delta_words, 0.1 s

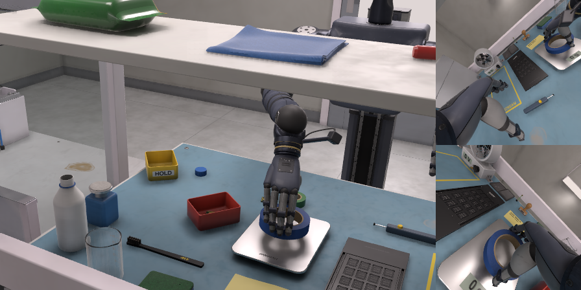R 171 589 964, 0 100 -5, -21 -5 -98, 96, tips 15 -13 123, 22 108 123, 4 106 125, -12 103 122, -27 97 106. L 502 463 1007, 0 100 0, 46 0 89, 96, tips 15 12 123, 21 -106 124, 4 -106 125, -13 -107 122, -28 -104 102. Camera 656, 1 40 92, 100 -3 0

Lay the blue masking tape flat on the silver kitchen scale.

R left 3 down 6 near 3 tipnear 1 close 5t499549502i499472506m500483501r501492501l500502499 L up 1 away 1
